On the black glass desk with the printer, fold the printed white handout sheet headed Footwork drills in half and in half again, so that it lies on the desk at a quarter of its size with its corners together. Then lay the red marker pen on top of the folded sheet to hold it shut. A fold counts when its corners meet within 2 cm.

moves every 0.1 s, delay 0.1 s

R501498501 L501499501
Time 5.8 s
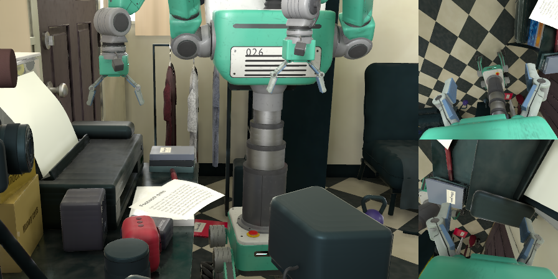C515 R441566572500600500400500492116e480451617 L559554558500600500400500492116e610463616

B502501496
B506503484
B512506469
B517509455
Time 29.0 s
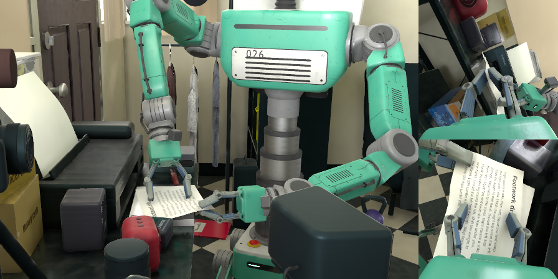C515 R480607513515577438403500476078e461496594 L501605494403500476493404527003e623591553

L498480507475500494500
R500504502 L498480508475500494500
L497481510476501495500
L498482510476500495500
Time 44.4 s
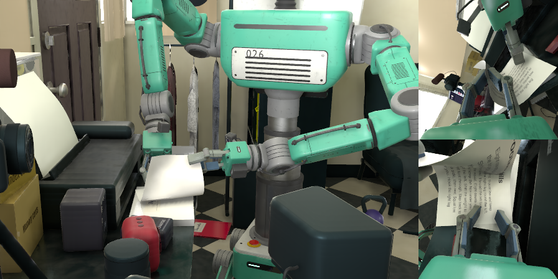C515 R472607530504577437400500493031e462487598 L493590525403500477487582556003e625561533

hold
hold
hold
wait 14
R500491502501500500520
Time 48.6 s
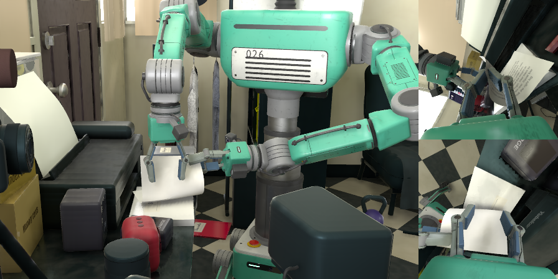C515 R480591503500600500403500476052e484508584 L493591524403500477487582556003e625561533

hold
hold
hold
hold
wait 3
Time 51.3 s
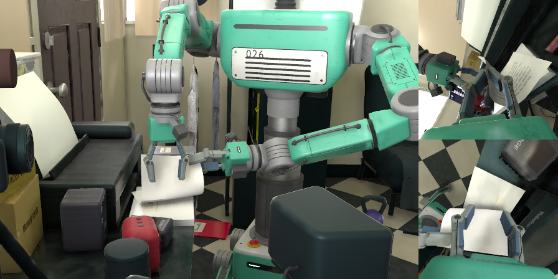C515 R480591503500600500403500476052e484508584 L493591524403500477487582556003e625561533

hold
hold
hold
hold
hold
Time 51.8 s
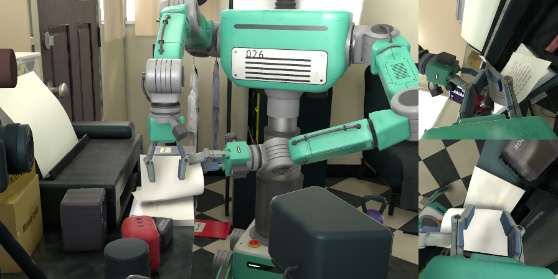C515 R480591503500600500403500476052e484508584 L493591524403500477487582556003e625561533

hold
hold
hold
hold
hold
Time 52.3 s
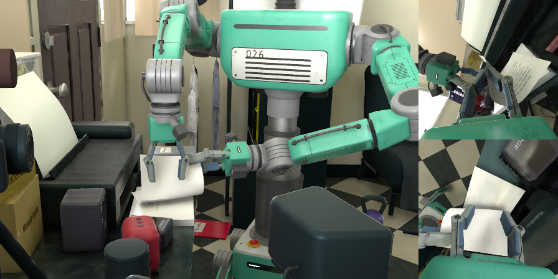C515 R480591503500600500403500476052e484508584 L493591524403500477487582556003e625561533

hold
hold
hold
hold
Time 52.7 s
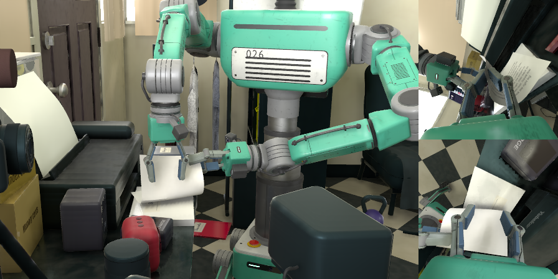C515 R480591503500600500403500476052e484508584 L493591524403500477487582556003e625561533

hold
hold
hold
hold
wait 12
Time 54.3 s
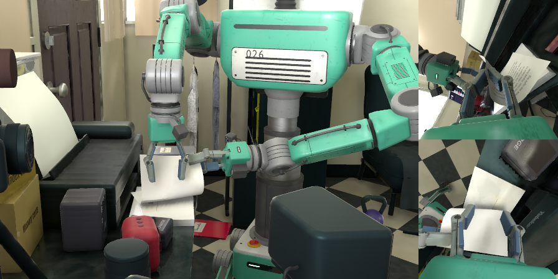C515 R480591503500600500403500476052e484508584 L493591524403500477487582556003e625561533

hold
hold
R498503508500499500500
R497508515500498500500 L499498502499500500500
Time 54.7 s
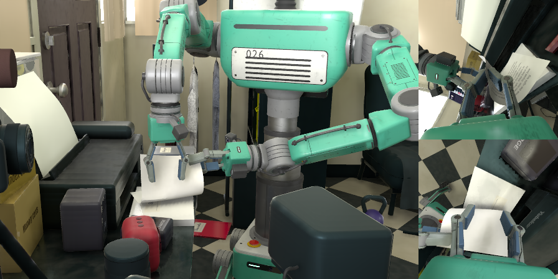C515 R480592504500600500403500476052e484507584 L493591524403500477487582556003e625561533

R496508517500498500500 L499500503497500499500
R496505515500498500500 L499502504495499499500
R497504513 L498504506491499499500
R498504511500499500500 L497507509487499498500
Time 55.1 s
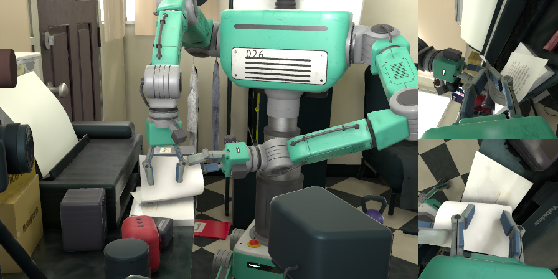C515 R478596510500600500404500473052e482501586 L493592526403500476488586549003e624561533

R497504510500499500500 L497507509486498498500
R497504509500499500500 L497508508486498498500
R498505507 L497508508487498499500
R499506506500499500500 L498508507489498499500e493508504
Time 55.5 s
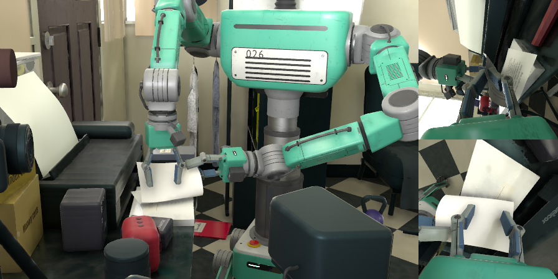C515 R477598513500600500404500472052e481500586 L491596529404497474489595530003e620562534

L499504505493499499500e496507503
hold
hold
hold
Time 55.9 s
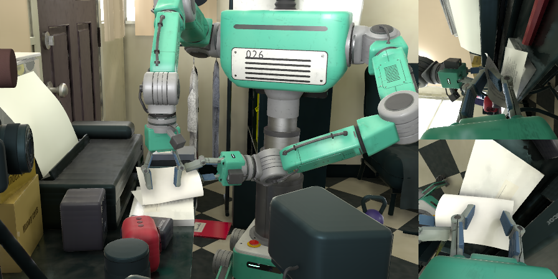C515 R477599514500600500404500471052e481500587 L491598530404496473490596524003e619564535

hold
hold
R501499501
hold
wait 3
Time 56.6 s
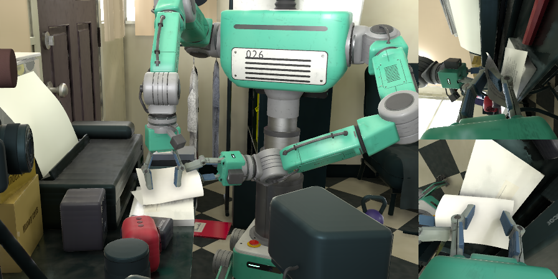C515 R477600513500600500404500471052e481500586 L491598530404496473490596525003e619564535

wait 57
R500500502500499500500 L498501504497498497500
R500502502500497500500 L496504507495496494500
R499504503500496500500 L494505509496495493500
R499504503500496500500 L494505508497495493500
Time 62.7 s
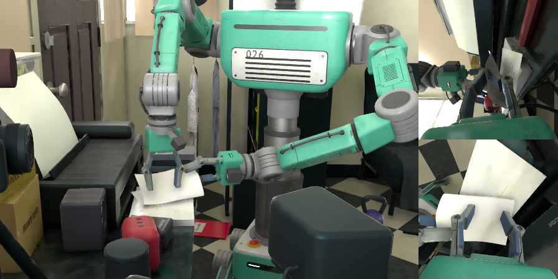C515 R477601514500600500405500468052e480501586 L490600532405502469495598520003e616562535

R499505503500496500500 L495505507497496493500
R499505503499496500500 L496505506498497493500
R499506503499496500500 L497505506500497494500
R500505502500497500500 L498504504501497495500
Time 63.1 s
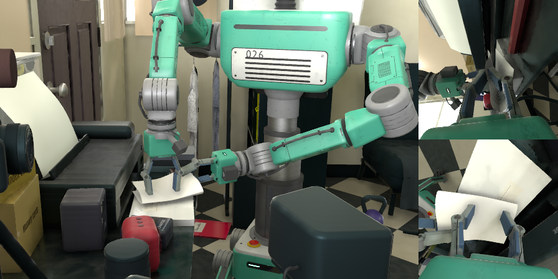C515 R476604515500600500408500462052e479502586 L488602534408510463504598517003e611559534

R500503502
hold
hold
hold
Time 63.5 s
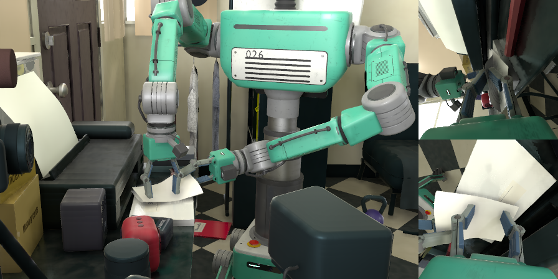C515 R476605515500600500408500461052e479503586 L487603535408512462506598518003e610558534

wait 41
R501502501
R501507501
R500509501
R500509501 L500497501499500500517
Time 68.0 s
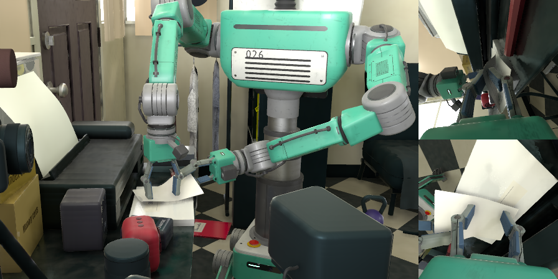C515 R476606515501600500408501461052e479504586 L487604535408513462506598519003e610558534

R500509501 L499496501
L501494501
L511492505e510501498
L522495509
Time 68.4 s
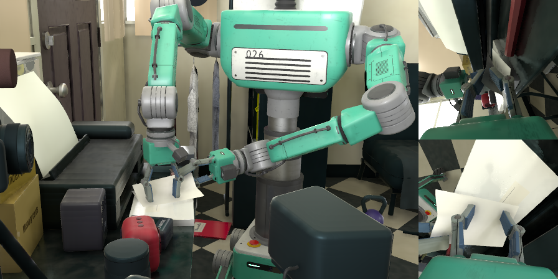C515 R476608515501600500408501461052e479506585 L488602535408513462506598518020e612558534

L527495511
R501504502500501501500 L527495511
R501504503500510501497 L526496511
R502503504500519500509 L525496509503500502530e523502498
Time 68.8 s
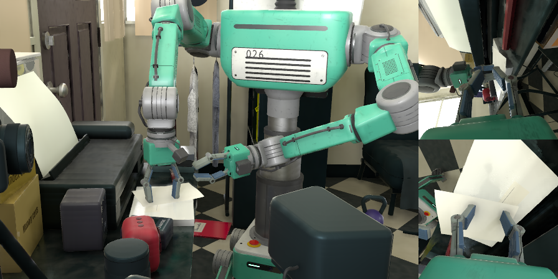C515 R476608515500600500407500463052e480505585 L500601540408513462506598518020e621556532

R503504504500523500500 L523499501516501506500e532510501
R503504505500524500490 L520501492530502510500e540515504
R504503505501524500509 L519503487536502513500
R504503505501524499500 L519503486537502514500
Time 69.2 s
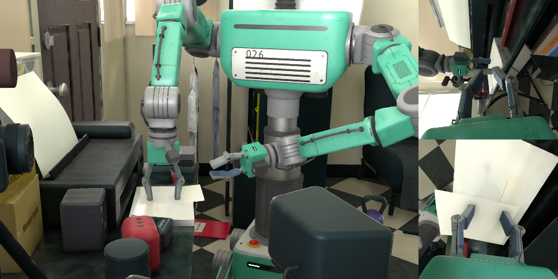C515 R477608516499600499400499496052e483504585 L509601539406513467496588547023e636562534

R504503505500524499500 L520503487537502513500e540526517
R503504506500525500490 L519502487537503513500
R503504505500524500510 L517502488537503513500
R503504505501523499490 L515502488535502513500
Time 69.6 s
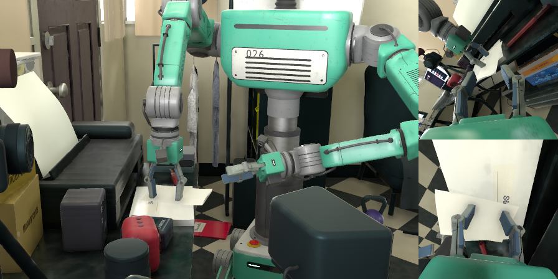C515 R478608517499600499405500531051e487502585 L517602533403510477485548586050e652574543

R503504505501519499490 L511501490529502511500
R502504504500515500500 L507501492523501508500
R500504504500513500506e498505499 L505501493520500506500e496549549
R501503504500513500500e495504499 L504501493520500507500e492537539
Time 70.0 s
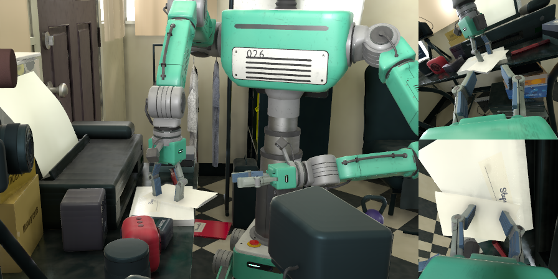C515 R479608517499600499416500555055e488501585 L522604528402504483483507598050e657595561

R501504505501518499500 L503500489527500508500e491521522
R502504505501522499500e502504499 L501500485535500508500e491509508
R503504505501524500500e501503499 L498502483538500507500e490501498
R503504505500524500500e499503499 L495501482539500507500e489497492
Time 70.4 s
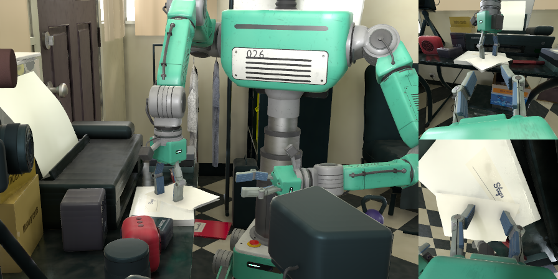C515 R480608518500600500434500575052e488501585 L524605523401500484485461591050e654600567

R502504505500524500500e498503499 L492501482539500506500e487495488
R503504506501525499500 L490503482539500505500
R503504506501525499500e501503500 L489502482538500506500
R502504506500522500500e500503499 L489502482538499506500
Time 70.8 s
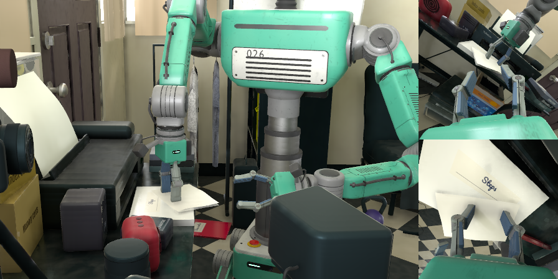C515 R481608519500600500465500594052e488499586 L520607515401500484491416553050e648597561

R501504505500514500500 L490502482539499505500
L491502483536500505500
L494501490522500503500
L497500498508500501500
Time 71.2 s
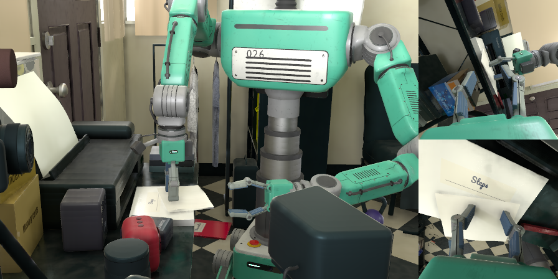C515 R481608520499600499481500598052e489499586 L516608507401500484500400502050e643594556

hold
L500498501
L498498501499499500500
L487500502499495500500
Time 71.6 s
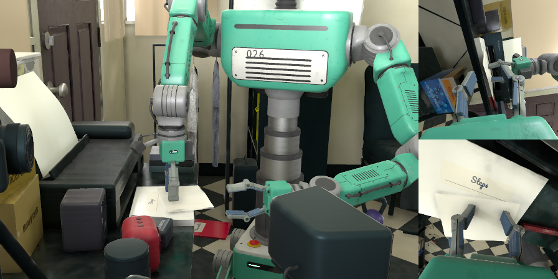C515 R481608520499600499481500598052e489499586 L516608507401500484500400499050e643594556

L476502503500491499500
L474501502500493499500
L479500499
L482499496
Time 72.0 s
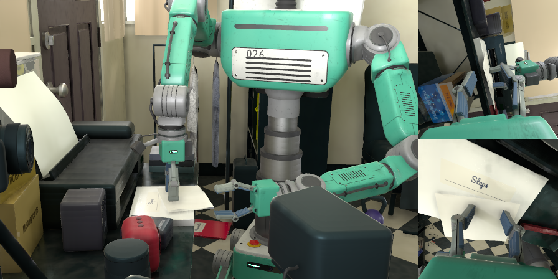C515 R481608520499600499481500598052e489499586 L507609507403500475500400499050e634597558

L484499496500500500460
L490501499500500500460
L496502500500500500460
L500502501
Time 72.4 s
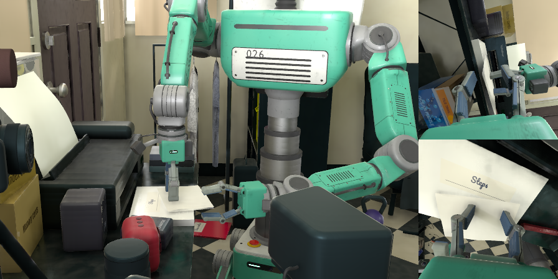C515 R481608520499600499481500598052e489499586 L502609506403500475500400499050e629597558

hold
L500499501500499500465
hold
hold
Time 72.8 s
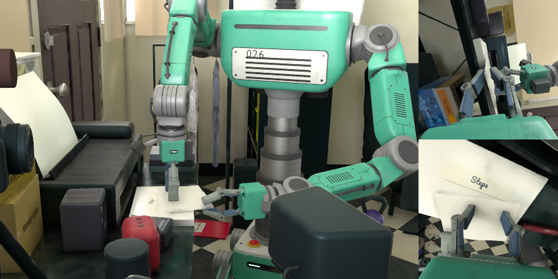C515 R481608520499600499481500598052e489499586 L502610506403500474500400499010e629598559

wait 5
L499499501
hold
hold
L499499500
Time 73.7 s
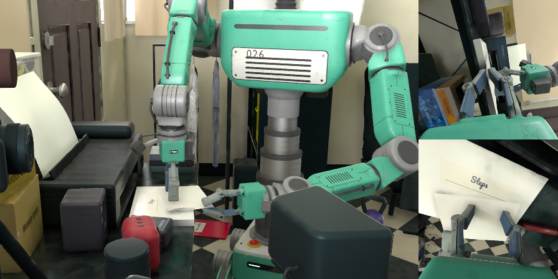C515 R481608520499600500481500598052e489499586 L502610505403500474500400499003e628598559

hold
hold
L499499501
hold
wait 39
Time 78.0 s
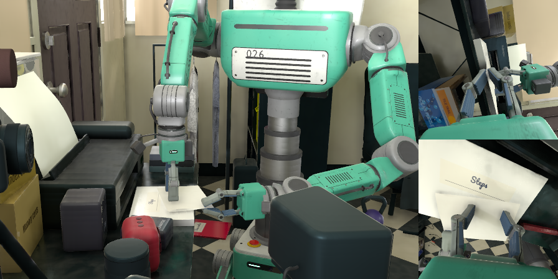C515 R481608520499600500482500598052e489499586 L502610506403500474500400499003e628598559

hold
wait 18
R501493502
R501484502500498500490
R502482500497485503490e497489504
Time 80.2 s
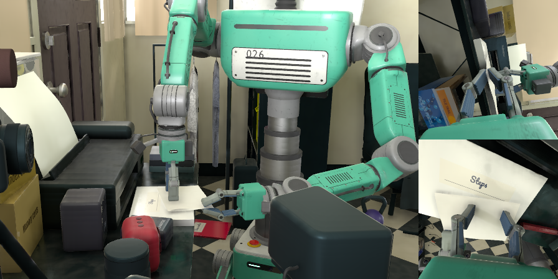C515 R481606520499600500481500598052e489496587 L502610505403500474500400499003e628598559

R505488499495471507490e498490504
R506492498494465509500e503491503 L503498500
R507493497494464509500e506491503 L505498499
R506494497494464509485e504492503 L506499499
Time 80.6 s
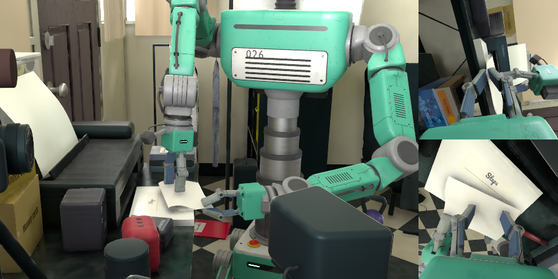C515 R483602519491599491442503582042e490491589 L503610505403500474500400499003e629598559

R504495498493464509500e501491504 L506499499
R503497499488465507500
R502498499484467504500
R501500500483468503500
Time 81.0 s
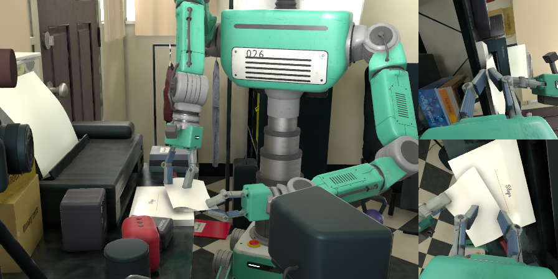C515 R485601518490595470408502540029e490485592 L505610504403500474500400499003e630597559

R500501500482467503500
R501503501481467502500
R500504501482469502500 L500498501
R500507501487478501500
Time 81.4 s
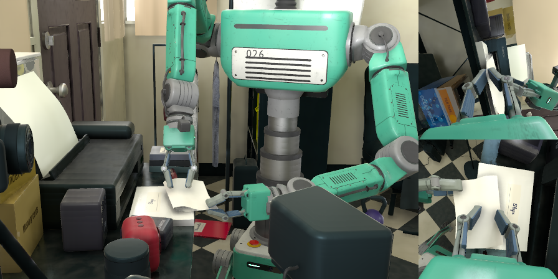C515 R486602518507583445400503491029e483485593 L504610505403500474500400499003e631597559

R500509501493488500500
R501511501497495500500
R500511501
R500507501
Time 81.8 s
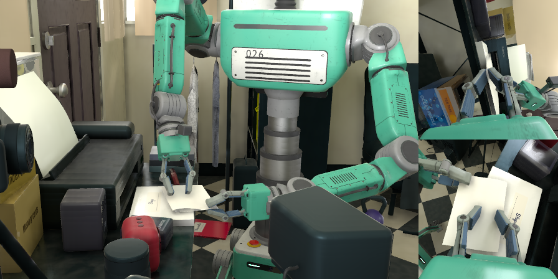C515 R486607518517578439404500474029e480489591 L504610505403500474500400499003e631597559

hold
hold
hold
hold
L499492502486501496500
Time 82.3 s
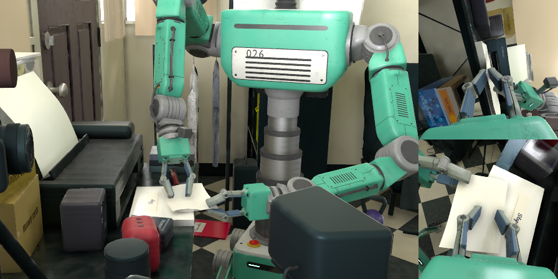C515 R486607517517577439403500474029e480490591 L505610505403500474500400499003e630597559

L499486503472501493500
L498483505468500492500
L498483507468500491500
L498482508468500491500
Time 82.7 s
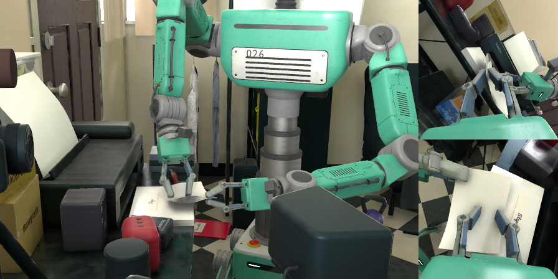C515 R486607517517577439403500474030e480490591 L504604506403500474489410542003e633595557

L497483509468500492500
L497486510468500492500
L498488509467500492500
L498489509467501492500
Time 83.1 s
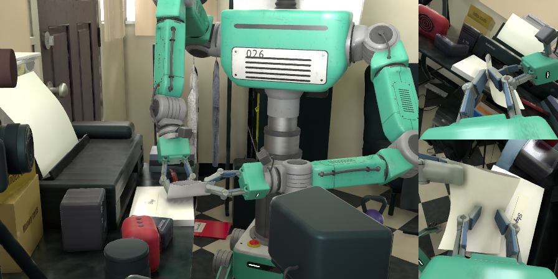C515 R486607517517577439403500474029e480490591 L503598511403500475479443579003e635592553

L498490510468500492500
L497491511468500492500
L497492511467500492500e502479482
L497494512468500492500e500477481
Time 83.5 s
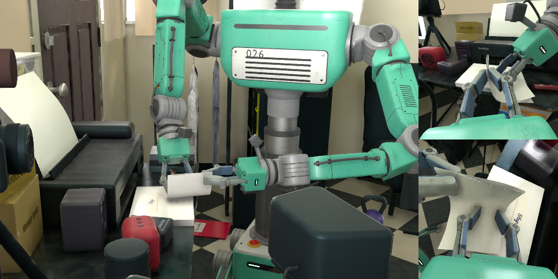C515 R486607517517577439403500474030e480490591 L502596515403501475475490596003e636585547

L497495513468500492500
L497496516468500492500
L497497515470501493500
R499504501 L498497510481501496500
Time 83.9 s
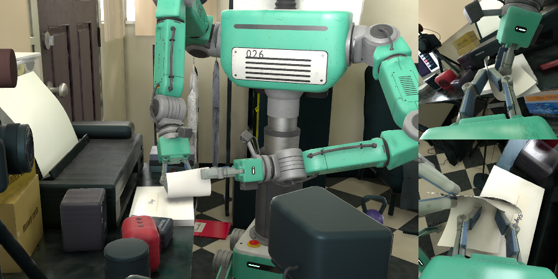C515 R486607518517577438404500473030e480490591 L500596520403501474476538590003e635575540

hold
hold
hold
R498497504
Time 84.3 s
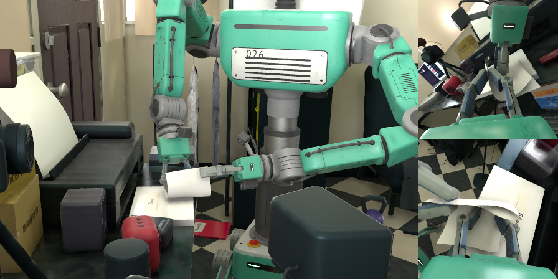C515 R486607518517577438404500473030e480489591 L500596521403501474477544587003e634574539

R497490509
R496479514
R495472520502501501500 L501499502
R496469519511500503500
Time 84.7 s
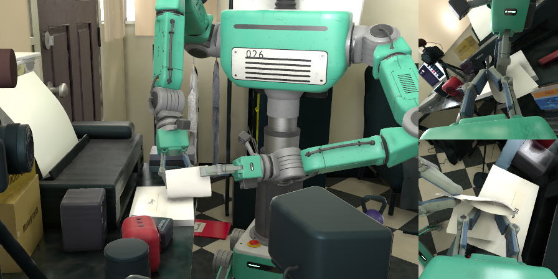C515 R484599523516578440403500474029e479481595 L500596521403500475477543587003e635574539

R498468513520500505500
R497468501523501506500e443503521
R499470491523500506500e465517505
R506478481523499505500e490528486
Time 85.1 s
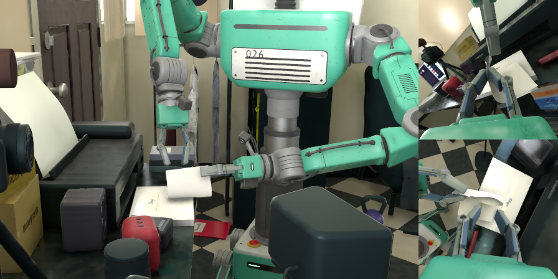C515 R484587524508594467403499474029e461479603 L500596521403500475477543587003e635574539

R509487471520500505500e511537472
R511495466516500504500
R511499466514500504500
R509504471511500503500
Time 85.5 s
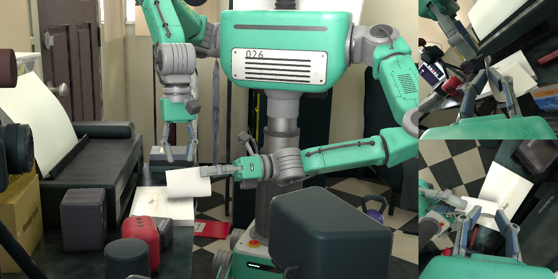C515 R487584510502600493403500474029e470496591 L500596521403500475477543587003e635574539

R507513479507500502500
R504523489504501501500
R501531498
R499526502
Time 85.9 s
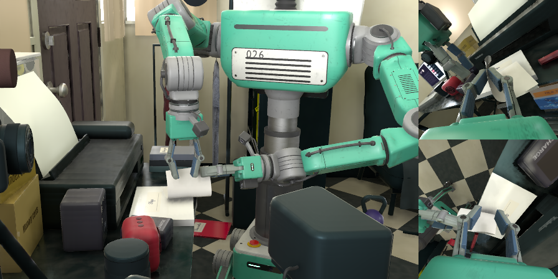C515 R490594504500600501403501474029e478512584 L500596521403500475477543587003e635574539

R499512502
hold
hold
hold
hold
